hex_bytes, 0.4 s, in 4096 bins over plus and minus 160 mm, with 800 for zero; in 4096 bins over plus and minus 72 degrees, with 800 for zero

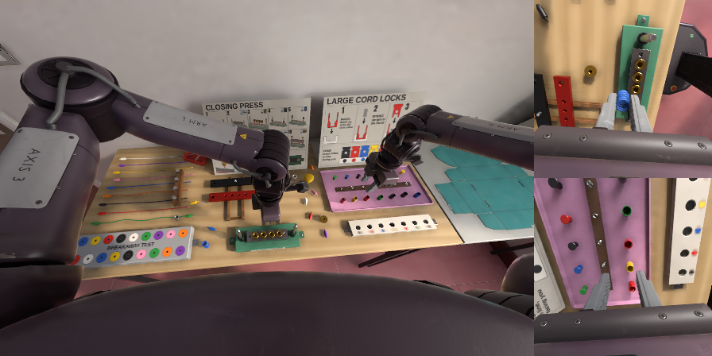R 371 583 358, 0 100 0, 8 0 -100, 37. L 4 545 224, -1 100 0, 9 0 -100, 19. Base. Head -2 56. Camera 691, 0 83 55, 100 0 0

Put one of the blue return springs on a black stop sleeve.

805804800800800800AAABA8959780800800800FED800800800800800
